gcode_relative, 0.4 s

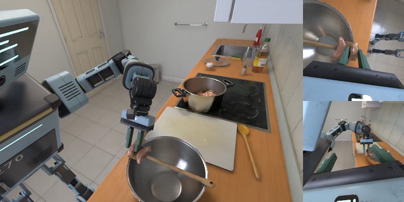R 356 -84 364, 6 99 -15, 98 -3 22, 110. L 500 194 148, 0 -49 -87, -100 0 0, 27. Camera 753 -82 579, -43 71 -55, 88 48 -5

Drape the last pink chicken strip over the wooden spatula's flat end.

T2 G91 G1 X-7.2 Y9.3 Z35.9 A0.0 B0.0 C0.0 S67.1
